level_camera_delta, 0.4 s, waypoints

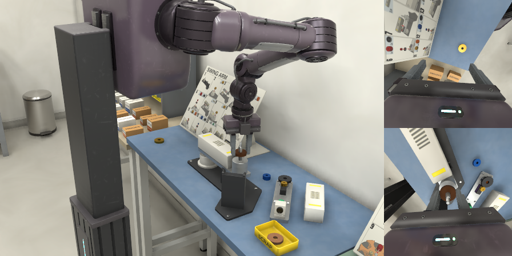R 154 622 1234, 0 100 0, 99 0 16, 38. L -97 565 1677, 0 100 0, -70 0 -71, 110. Base. Camera 772, 0 40 92, 100 1 0

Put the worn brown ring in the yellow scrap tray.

R501445497499501500490 L500500500
